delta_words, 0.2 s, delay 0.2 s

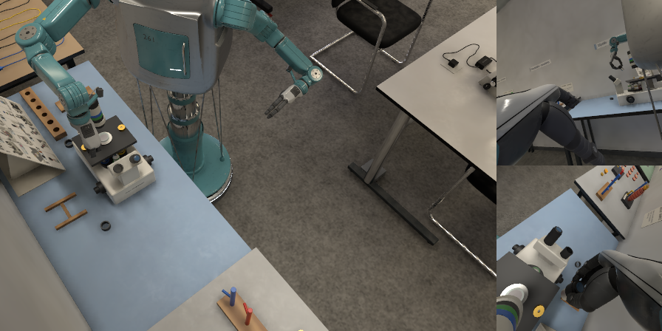R -450 1176 831, -34 88 32, 47 46 -76, 22, tips 15 28 124, 22 64 125, 3 65 126. L 166 1320 1126, -68 68 -28, 22 55 80, 96, tips 15 12 123, 21 -106 124, 4 -106 125. Base. Camera 1471, 5 84 54, 100 -6 0

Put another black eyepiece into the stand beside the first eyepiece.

R right 81 down 23 near 46 tipaway 1 cw 10 tipleft 6 close 14t501518495i499490496m501493497 L right 0 B500500500
